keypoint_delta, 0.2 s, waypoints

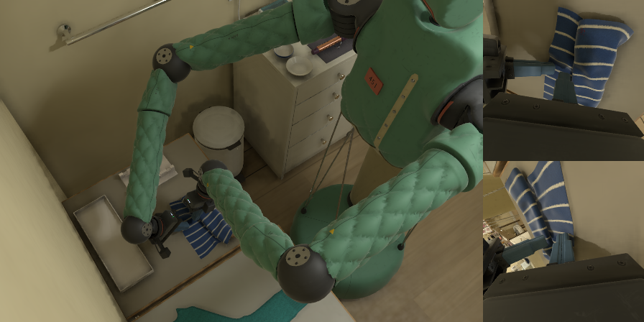R -177 1407 624, 56 74 37, -62 67 -41, 0. L -140 1385 649, -31 93 -20, 78 37 51, 0. Base. Camera 2224, 0 85 53, 100 0 0

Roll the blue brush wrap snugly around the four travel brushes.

R500500500503497503497503499 L498505501501500499501500499 B500500500
